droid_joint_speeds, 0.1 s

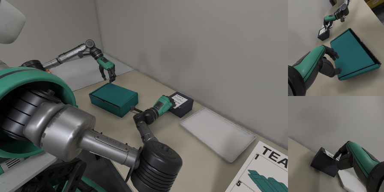R joints 42 67 -69 109 -45 -66 116, 579 -345 78, 78 -25 -57, 55 -17 82, 0, tips 15 38 123, 16 55 125, 6 44 69, -10 41 61, -21 40 55. L joints 68 26 -46 78 84 -85 -49, 557 66 132, 0 0 -100, -3 100 0, 34, tips 15 -22 125, 24 -71 125, 6 -72 126, -10 -40 66, -21 -39 60. Torso joints 222. Base. Camera -36 -558 576, 70 43 -57, 51 -86 -2

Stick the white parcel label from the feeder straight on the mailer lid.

[0.00, 0.00, 0.00, 0.00, 0.00, 0.00, 0.00, 1.00, 0.000, 0.009, -0.004, 0.000, -0.011, -0.004, 0.000, 0.000, -0.016, 0.000, 0.005, -0.010, 0.000, 0.000, 0.000, 0.00, 0.00, 0.00, -0.01, 0.00, 0.00, -0.01, 0.64, 0.000, 0.000, 0.000, 0.000, 0.000, 0.000, 0.000, 0.000, 0.000, 0.000, 0.000, 0.000, 0.000, 0.000, 0.000, 0.000, 0.000, 0.000, 0.00]
